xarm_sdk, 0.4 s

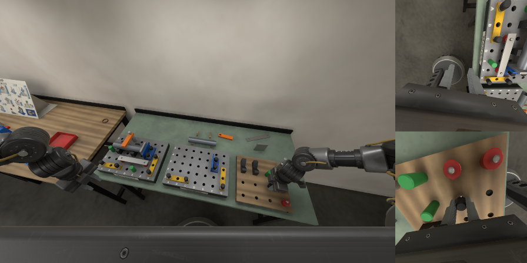R 349 -400 61, 0 0 -100, -98 19 0, 22. L 310 449 227, 0 0 -100, 91 -42 0, 32. Base. Head 0 51. Camera 127 0 811, 63 0 -78, 0 -100 0
right.set_servo_cartesian([349.3, -399.7, 60.8, -179.9, -0.1, -101.0])
right.set_gripper_position(170)
left.set_servo_cartesian([309.7, 449.0, 226.9, 179.9, 0.0, 65.2])
left.set_gripper_position(246)
base.move(0.0, 0.0, 0.0)
head.move(0.1, 51.1)

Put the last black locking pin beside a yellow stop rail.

right.set_servo_cartesian([357.0, -377.7, 119.1, -179.9, -0.1, -101.0])
right.set_gripper_position(70)
left.set_servo_cartesian([309.5, 449.3, 227.0, 179.9, 0.0, 65.2])
